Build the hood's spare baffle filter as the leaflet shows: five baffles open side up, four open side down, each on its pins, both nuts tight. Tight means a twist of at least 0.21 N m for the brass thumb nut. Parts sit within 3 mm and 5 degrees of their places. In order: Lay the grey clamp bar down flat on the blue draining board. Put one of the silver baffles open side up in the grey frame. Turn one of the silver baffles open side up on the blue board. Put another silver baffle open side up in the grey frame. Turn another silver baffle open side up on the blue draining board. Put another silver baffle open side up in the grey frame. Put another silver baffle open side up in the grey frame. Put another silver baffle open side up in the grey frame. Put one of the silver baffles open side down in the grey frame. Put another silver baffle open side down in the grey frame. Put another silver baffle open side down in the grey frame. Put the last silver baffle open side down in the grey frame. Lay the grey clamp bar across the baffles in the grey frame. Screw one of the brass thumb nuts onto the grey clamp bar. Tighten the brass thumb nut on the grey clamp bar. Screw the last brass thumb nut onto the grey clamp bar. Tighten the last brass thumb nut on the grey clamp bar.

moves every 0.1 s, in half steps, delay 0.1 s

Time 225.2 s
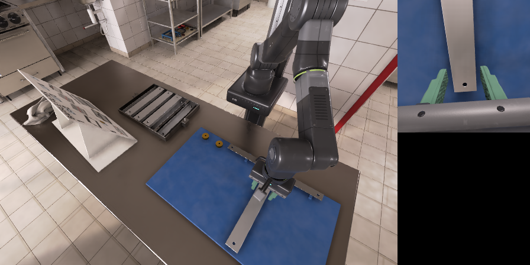C551 R551649306500600500420500559048e572539380

hold
R498498502
hold
hold
R497498505
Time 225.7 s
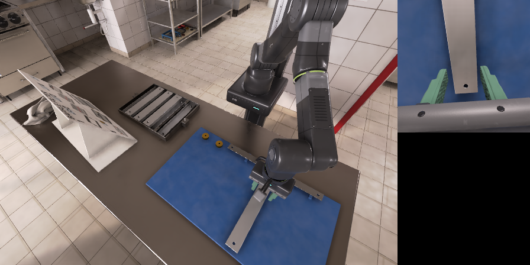C551 R551649306500600500419500559048e572539380

R495498505
hold
hold
hold
R502508502
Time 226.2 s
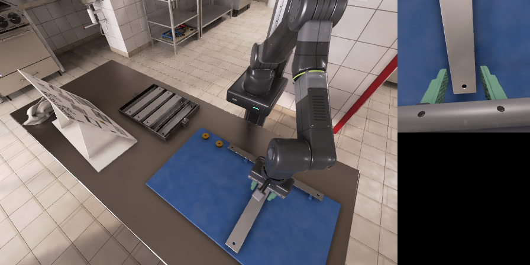C551 R550649306500600500419500559048e572539381

R502520500
R500524502
R500522502
R501512504
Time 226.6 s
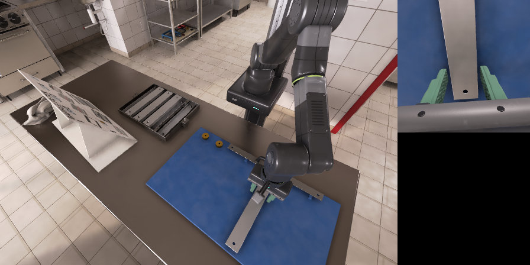C551 R551654306500600500419500559048e572541379

hold
R499498504
R498498502500500500460
R498498502500502500460
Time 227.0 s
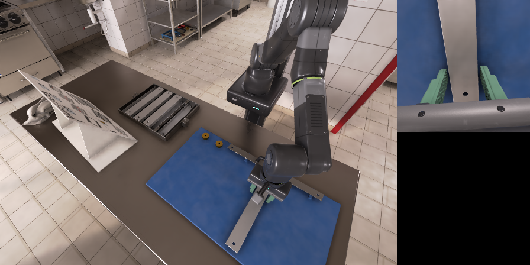C551 R551654306500600500419500559048e572541378

R498498502500500500460
R500498502500500500500
R500498502500500500460
R500498502500500500490
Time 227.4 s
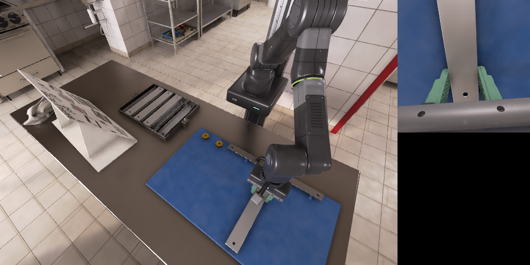C551 R551654306500600500420500560039e572541378

R499496504500500500490
R500482502500500500490
R502464502
R500442500
R496432501
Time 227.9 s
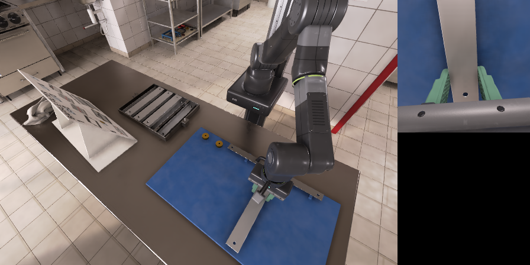C551 R551650306500600500420500560039e572538381

R497438503
R499456504
R500476502
hold
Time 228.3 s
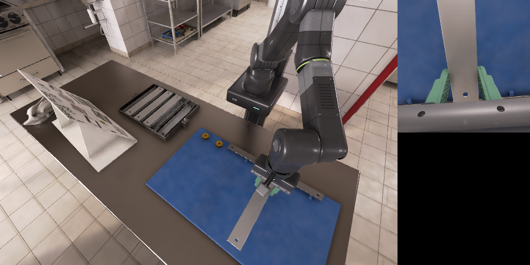C551 R550638306500600500420500560039e572535384

hold
hold
R488496521
R474496541
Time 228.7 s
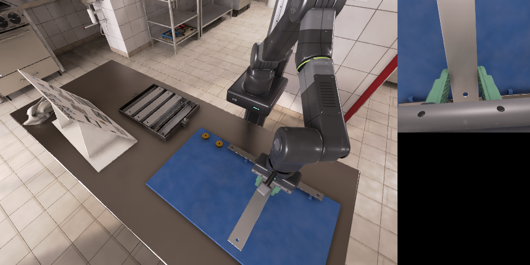C551 R550638307500600500420500560039e572534385

R459494563
R450494579
R446494590
R445496592500498500500
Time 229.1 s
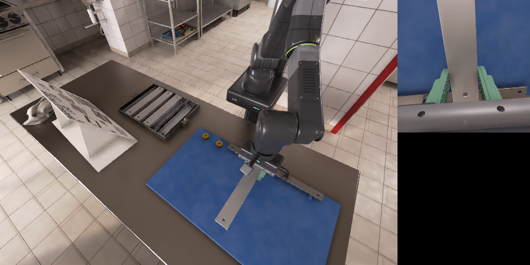C551 R540638323500600500420500560039e567526394

R442498591
R440500591
R440500591500500502500
R440498589
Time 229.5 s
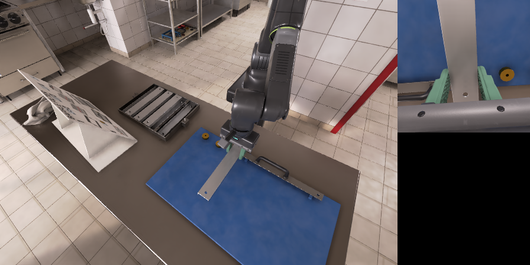C551 R527638342500600500419500559039e562520405

R442496591
R445496592
R445498592500498500500
R444498590
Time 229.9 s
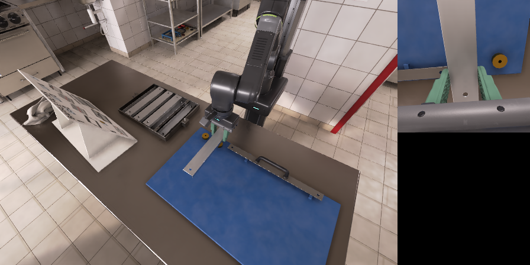C551 R515638361500600499419501558039e557516415

R442498589
R442500589
R442500587
R442498587500498502500
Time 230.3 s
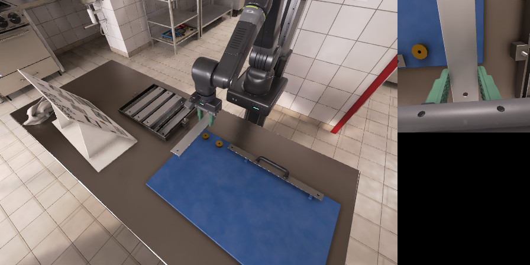C551 R502638380501600499419501558039e551513423

R442498587
R442498589
R440498589
R440498589
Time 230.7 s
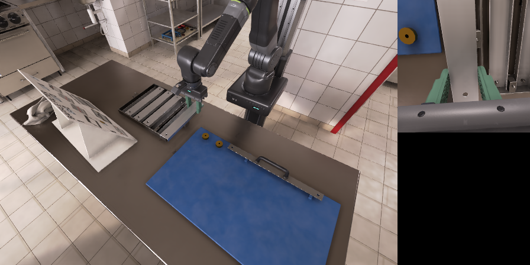C551 R489638399500600499418501557039e546513430

R443506584
R449516575
R465526553
R480530531
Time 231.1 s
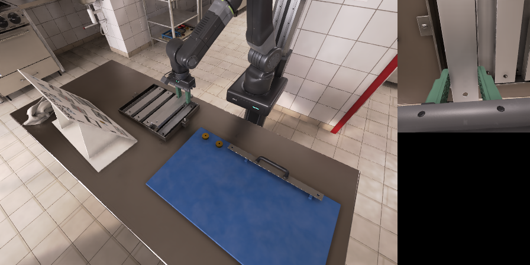C551 R478641415500600499418501557039e538514434

R492520512
R498506502500498502500
hold
hold
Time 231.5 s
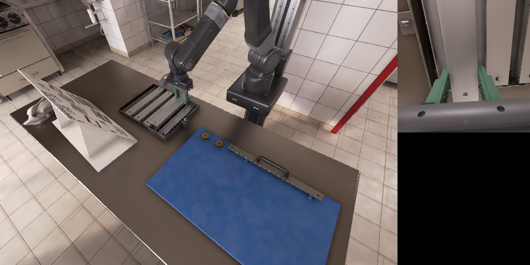C551 R477644416500600500418500557039e536515434

hold
hold
R506498499
hold
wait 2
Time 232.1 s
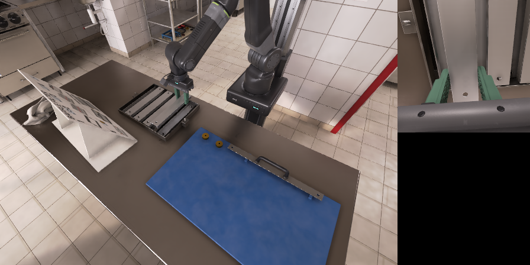C551 R478644416500600500418500557039e536515434

R500516500
R498532500
R498534500
R500526500
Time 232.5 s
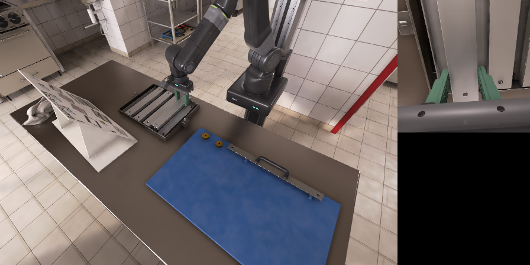C551 R477649416500600500418500557039e532518432

R502520500
R502516502
R502510502
hold
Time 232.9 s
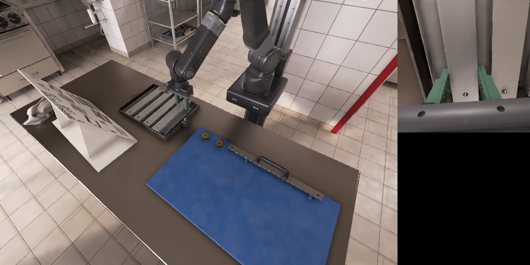C551 R477653416500600500418500557039e530519430

hold
R502498500500500500514
R502498500500500500507
hold
hold
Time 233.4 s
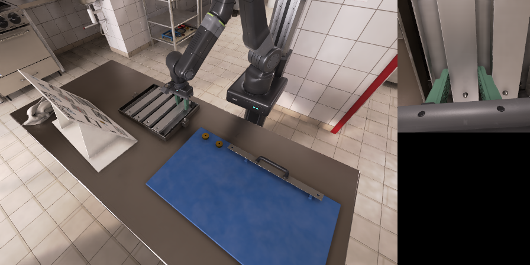C551 R477653416500600500418500557041e530520430

R502494502
R502476502
R504454501
R516430488500494500500
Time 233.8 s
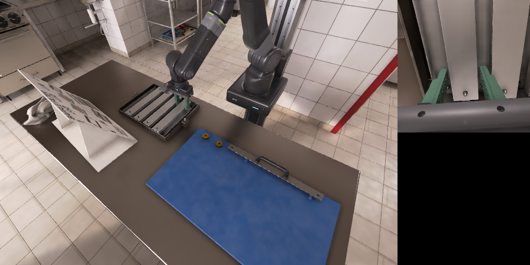C551 R477650416500600500418500557046e533517432

R530418471500484500494
R550432450500474500500
R563456435500466500500
R572478429500462500500
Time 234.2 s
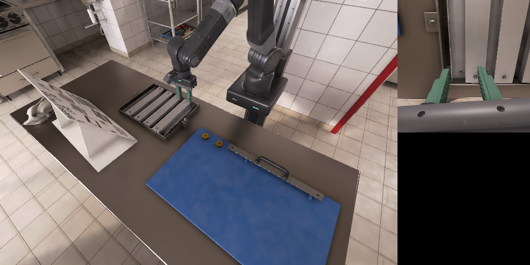C551 R485635408499600500410500544040e547511435

R576492428500462498500
R576500428500460498500
R574502428500460500500
R574500428500462500500
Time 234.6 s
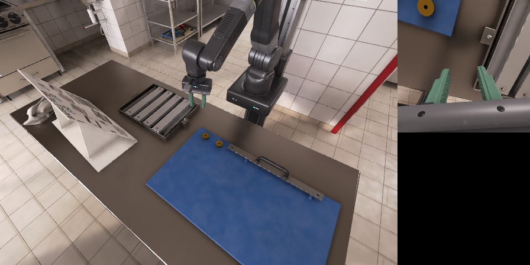C551 R500634392500600500401500516040e555510431

R576500428500462498500
R576500428498460498500
R574502426498460498500
R574500426500462498500
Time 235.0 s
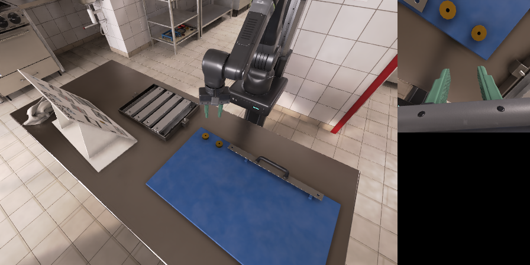C551 R517634377500600500401500487040e561511426

R573500424500462500500
R574502428498460500500
R577502430498460498500
R577500432500462498500
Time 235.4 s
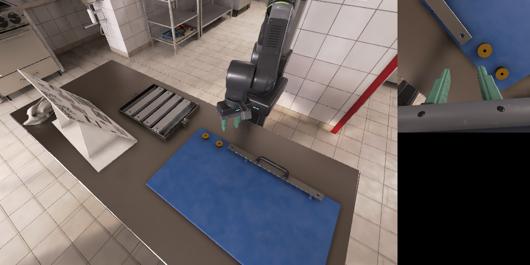C551 R532634361499600500409499459040e567512419

R575498430500462498500
R572498429500462498500
R572500429500462498500
R570502429498462500500
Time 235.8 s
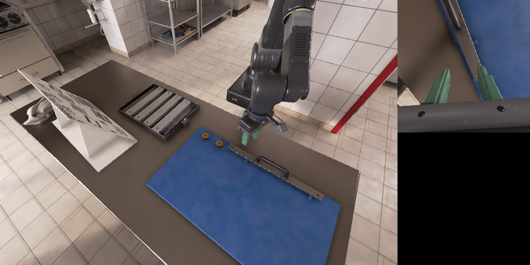C551 R549634345500600501424500435040e573516410

R565506434498464500500
R551518452500476498500
R533526472500488498500
R514520489
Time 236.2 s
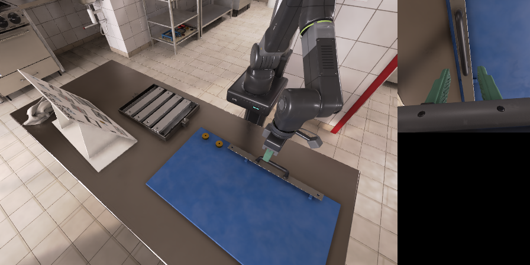C551 R561637333500600501440501420040e578520402

hold
hold
hold
hold
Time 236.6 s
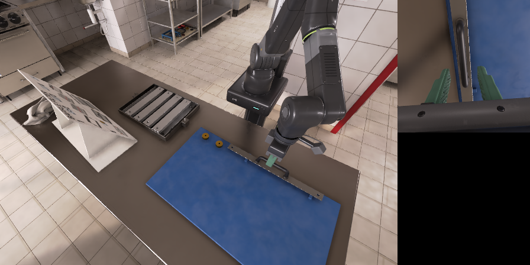C551 R562639332500600500441500419040e578521401

hold
R499498504
R497498507
hold
hold
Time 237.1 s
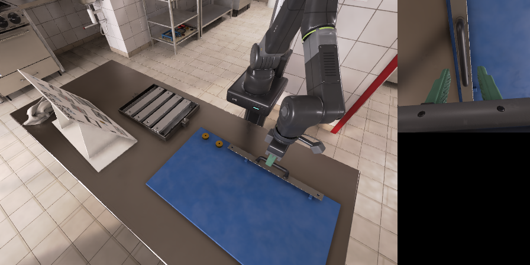C551 R562639332500600500441500420040e578521402

hold
R497512503
R495524505498498500500
R497530505
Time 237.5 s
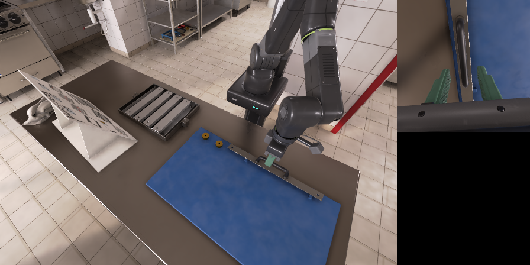C551 R561641332500600500441500419040e577522400

R498526502
R500516502
hold
R501498504500500500500
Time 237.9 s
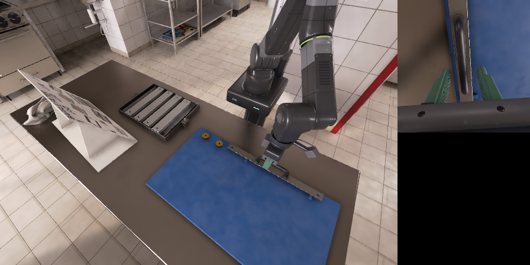C551 R561645332500600500441500419040e577523398

R499498504500500500460
hold
hold
R500498502
hold
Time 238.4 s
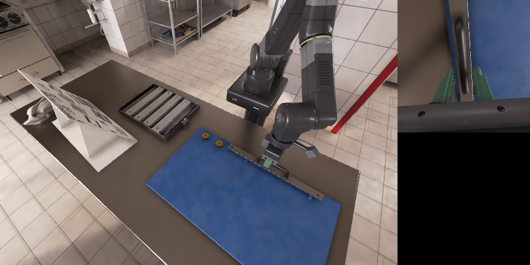C551 R561645332500600500441500419011e577523398

hold
R500494502
R500476502
R500454502
R501442504
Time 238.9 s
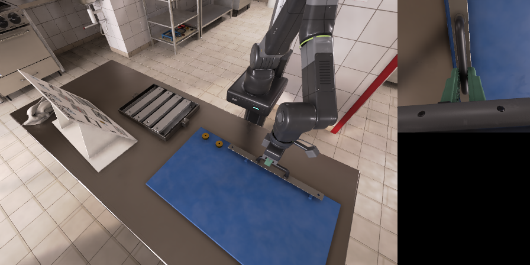C551 R561642332500600500441500419011e577521401

R500446502
R500466502
hold
hold
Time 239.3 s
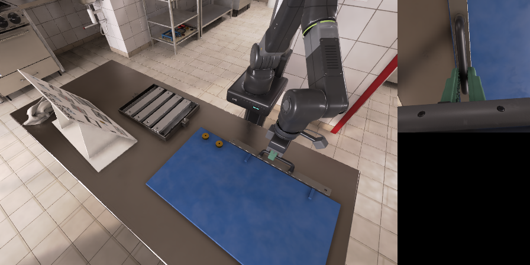C551 R562634332500600500441500419011e577519405

hold
R479496515
R458496532
R435496549
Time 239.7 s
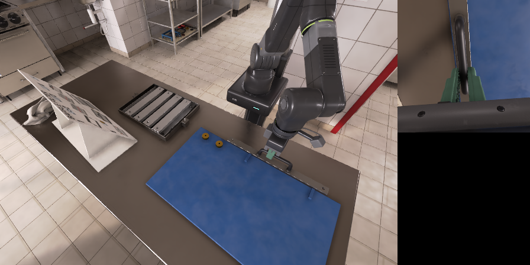C551 R557634335500600500441500419011e576518406

R419496559
R410496565
R409496569
R409496569
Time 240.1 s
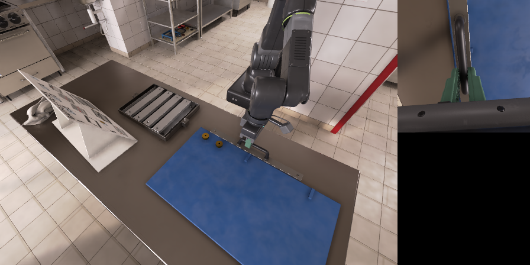C551 R539634348500600499441500419011e568515413

R407498568
R409498568500498500500
R411498571
R411496569
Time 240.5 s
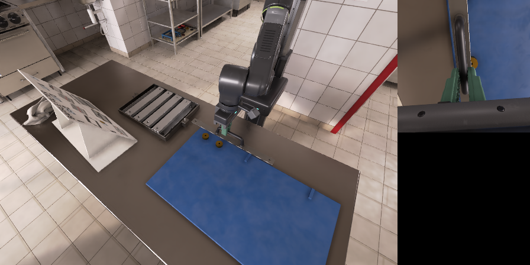C551 R519634363501600499442500418011e560513419

R409496568
R408496566502500502500
R408498564
R408498566
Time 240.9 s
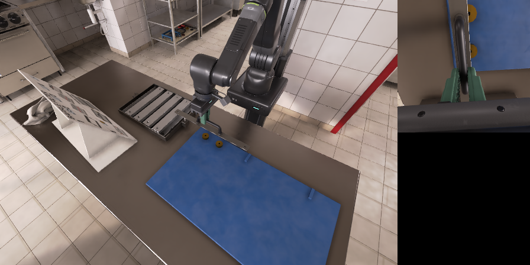C551 R499634377501600500442500418011e551514422

R409496568
R409494568
R406494566500498500500
R406496566
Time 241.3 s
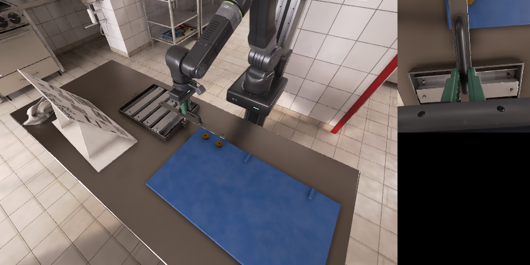C551 R479634391501600500443501418011e541516426

R408498566
R408498566
R408498566
R412498565
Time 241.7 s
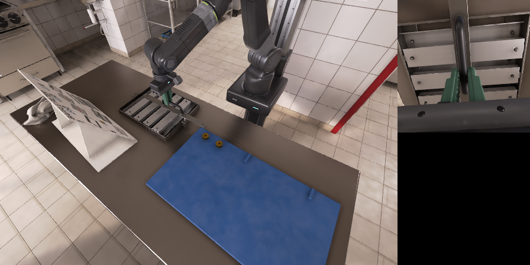C551 R459634405501600500443501418011e529520430

R419498561
R437502547
R458506532
R481502515
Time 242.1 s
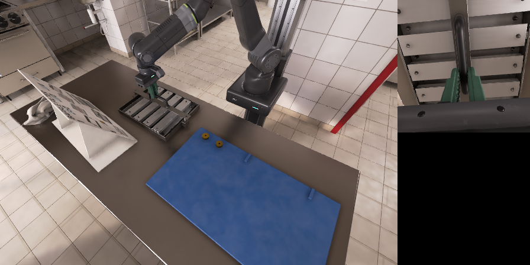C551 R444635415501600500443501418011e519525433

hold
R504496499
hold
hold
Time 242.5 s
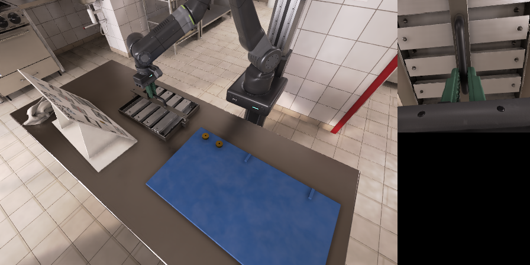C551 R444636416501600500443501418011e519525433

hold
R504496499
R505496497
hold
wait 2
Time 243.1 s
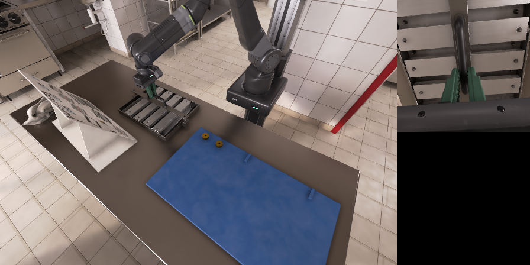C551 R444636415501600500443501418011e519525432

R505506503500498500500
R505516505
R505522505
R503520503
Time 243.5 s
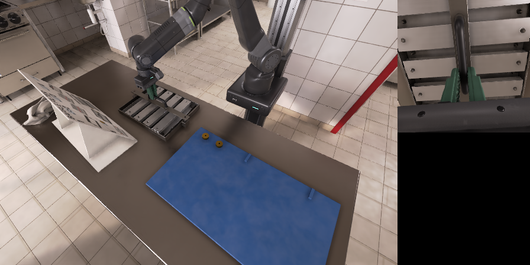C551 R444639416501600500443501417011e518526432

R502520502
R502516500
R504508499
R502502502
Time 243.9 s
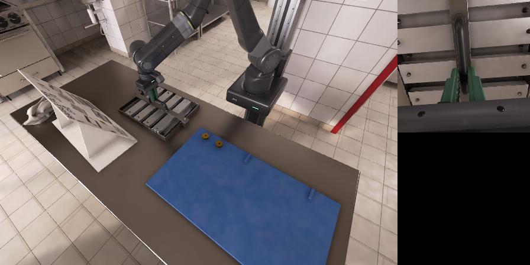C551 R444642416501600501443501418011e516527431

hold
hold
R502504502500500500521
hold
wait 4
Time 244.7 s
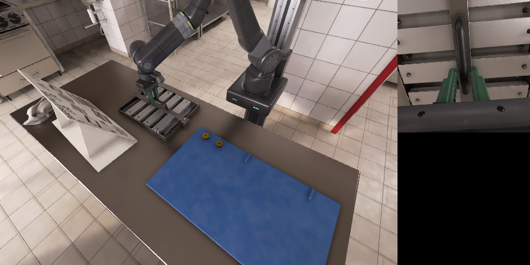C551 R444643416501600501443501418032e516528431

R504486499
R506466499
R522456487
R547460465
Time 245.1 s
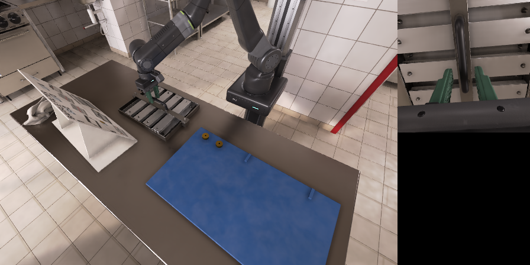C551 R445639416501600500443501418032e519525432

R571474443500500500512
R584486436
R588494435
R588496433
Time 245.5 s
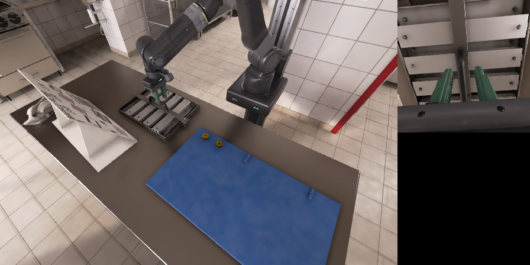C551 R460634404500600501443501418032e531519429

R588496433
R588496433498500500500
R588498435
R588498437
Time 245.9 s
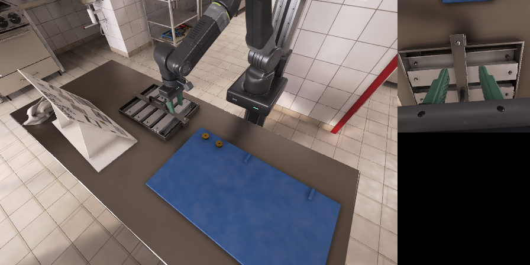C551 R478634389500600500443500418044e542516425

R587502438
R586508436
R579526441
R566550455
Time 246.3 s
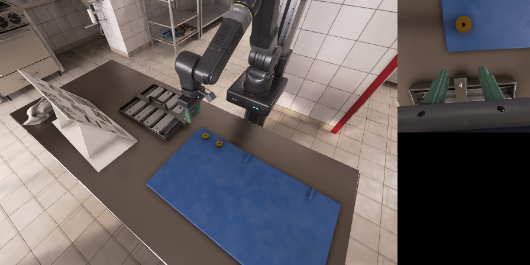C551 R497635375500600500443500418044e550515420

R546562469
R525554482
R508536492
R504516499
